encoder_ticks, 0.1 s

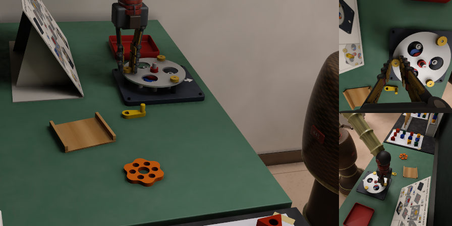R joints 25 40 22 66 0 51 -118, 686 -297 79, 0 0 -100, -100 -6 0, 23. Torso joints 255. Camera 1029 952 693, -31 -80 -51, -95 31 9
2328,2504,2304,2794,2052,2632,700,23,255

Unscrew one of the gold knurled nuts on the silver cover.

2328,2505,2305,2793,2052,2633,375,38,255
